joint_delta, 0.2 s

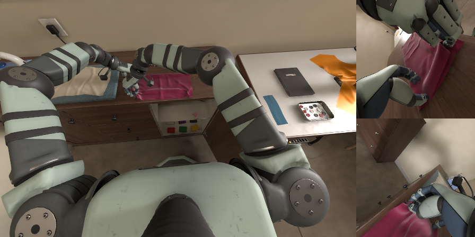R joints 107 -14 53 55 16 -45 -86, 502 179 834, 0 0 -100, -17 99 0, 0, tips 14 37 102, 20 48 105, 5 46 104, -9 36 47. L joints 106 29 46 58 22 -51 -114, 617 202 813, 8 0 -100, -14 99 -1, 34, tips 13 -16 105, 20 -62 105, 5 -63 105, -8 -34 56. Torso joints 616. Camera 115 -4 1327, 42 -4 -91, -9 -100 0

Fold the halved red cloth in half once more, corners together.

R499499500497500498500501t501510496i498493497m500496498r500500500 L495499499499499502499496t500496499i500502500m500500500r500500500
